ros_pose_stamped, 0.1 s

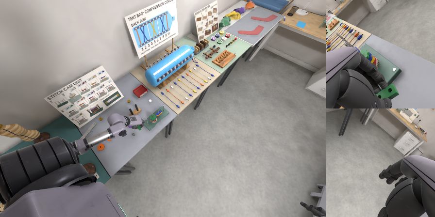R 455 -425 329, 0 0 -100, 100 0 0, 96, tips 15 -12 123, 26 105 124, 5 106 125, -16 106 122, -40 102 103. L 292 381 65, -1 0 -100, -95 30 1, 14, tips 15 -31 124, 22 -59 126, 5 -60 125, -12 -43 55, -28 -40 51. Base. Head 45 62. Camera 205 45 916, 33 33 -88, 71 -71 0
right_pose: {position: {x: 0.4552, y: -0.4248, z: 0.3288}, orientation: {x: -0.707, y: -0.707, z: 0.000, w: 0.000}}
right_gripper: {position: 0.0960}
right_thumb: {thumb_x: 0.0150, thumb_y: -0.0120, thumb_z: 0.1231}
right_index: {index_x: 0.0259, index_y: 0.1054, index_z: 0.1244}
right_middle: {middle_x: 0.0050, middle_y: 0.1062, middle_z: 0.1253}
right_ring: {ring_x: -0.0161, ring_y: 0.1062, ring_z: 0.1217}
right_little: {little_x: -0.0397, little_y: 0.1020, little_z: 0.1032}
left_pose: {position: {x: 0.2922, y: 0.3811, z: 0.0649}, orientation: {x: 0.590, y: -0.807, z: -0.002, w: 0.003}}
left_gripper: {position: 0.0136}
left_thumb: {thumb_x: 0.0150, thumb_y: -0.0309, thumb_z: 0.1241}
left_index: {index_x: 0.0215, index_y: -0.0593, index_z: 0.1257}
left_middle: {middle_x: 0.0050, middle_y: -0.0596, middle_z: 0.1248}
left_ring: {ring_x: -0.0118, ring_y: -0.0426, ring_z: 0.0555}
left_little: {little_x: -0.0277, little_y: -0.0400, little_z: 0.0510}
base: {forward: 0.0000, left: 0.0000, turn_left: 0.000}
head: {pan: 0.786, tilt: 1.083}

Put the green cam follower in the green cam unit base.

right_pose: {position: {x: 0.4551, y: -0.4248, z: 0.3288}, orientation: {x: -0.707, y: -0.707, z: 0.000, w: 0.000}}
left_pose: {position: {x: 0.2907, y: 0.3811, z: 0.0979}, orientation: {x: 0.590, y: -0.807, z: -0.001, w: 0.004}}
left_gripper: {position: 0.0001}
left_thumb: {thumb_x: 0.0162, thumb_y: -0.0424, thumb_z: 0.1211}
left_index: {index_x: 0.0205, index_y: -0.0524, index_z: 0.1235}
left_middle: {middle_x: 0.0050, middle_y: -0.0547, middle_z: 0.1228}
left_ring: {ring_x: -0.0116, ring_y: -0.0427, ring_z: 0.0554}
left_little: {little_x: -0.0275, little_y: -0.0401, little_z: 0.0510}
base: {forward: 0.0002, left: 0.0000, turn_left: 0.000}
head: {pan: 0.788, tilt: 1.080}
